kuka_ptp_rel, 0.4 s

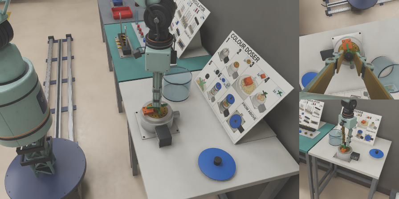R joints 27 32 116 0 32 -8, 629 -301 145, 0 0 -100, 32 95 0, 40. Torso joints 165. Base. Camera 426 -978 786, 18 71 -68, 97 -24 1

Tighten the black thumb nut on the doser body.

PTP_REL {A1 0.02, A2 0.10, A3 -0.14, A4 0.21, A5 0.13, A6 -35.64}
